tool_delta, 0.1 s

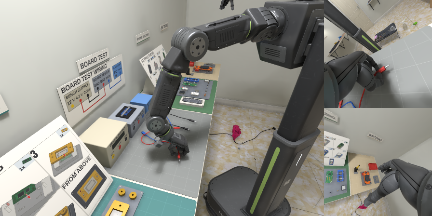R 407 77 1333, 0 100 0, -46 0 89, 81, tips 13 -10 103, 18 89 104, 3 89 105, -11 90 102, -24 88 86. L 68 576 564, 0 100 0, -100 0 -8, 1, tips 14 -29 90, 16 -46 92, 5 -38 53, -9 -36 47, -18 -35 43. Base. Camera 596, 0 52 85, 100 1 0

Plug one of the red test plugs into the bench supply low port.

L516505497500500517499t501491496i502510494m500500500r500500500l501501500 B500500500
